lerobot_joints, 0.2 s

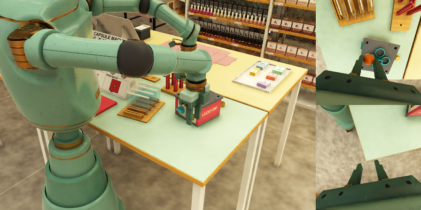R joints 99 24 -114 85 -106 81 -108, 507 -130 222, 0 0 -100, 61 80 0, 37. L joints 86 41 -96 92 113 -95 32, 492 221 210, -1 1 -100, 75 66 0, 30. Torso joints 415. Base. Camera 437 -1048 831, -5 85 -52, 100 5 0
{"right_j1.pos": 99.5, "right_j2.pos": 24.0, "right_j3.pos": -114.2, "right_j4.pos": 84.8, "right_j5.pos": -106.0, "right_j6.pos": 81.5, "right_j7.pos": -107.7, "right_grip.pos": 33, "left_j1.pos": 86.0, "left_j2.pos": 40.7, "left_j3.pos": -96.1, "left_j4.pos": 91.5, "left_j5.pos": 112.6, "left_j6.pos": -95.2, "left_j7.pos": 31.6, "left_grip.pos": 27, "t1.pos": 414.5, "forward.pos": 0.0, "left.pos": 0.0, "turn_left.pos": 0.0}

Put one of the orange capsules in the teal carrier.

{"right_j1.pos": 99.4, "right_j2.pos": 24.0, "right_j3.pos": -114.2, "right_j4.pos": 84.8, "right_j5.pos": -105.9, "right_j6.pos": 81.4, "right_j7.pos": -107.7, "right_grip.pos": 33, "left_j1.pos": 84.5, "left_j2.pos": 32.1, "left_j3.pos": -95.5, "left_j4.pos": 80.9, "left_j5.pos": 111.6, "left_j6.pos": -94.0, "left_j7.pos": 30.8, "left_grip.pos": 22, "t1.pos": 414.5, "forward.pos": -0.1, "left.pos": 0.1, "turn_left.pos": 0.0}
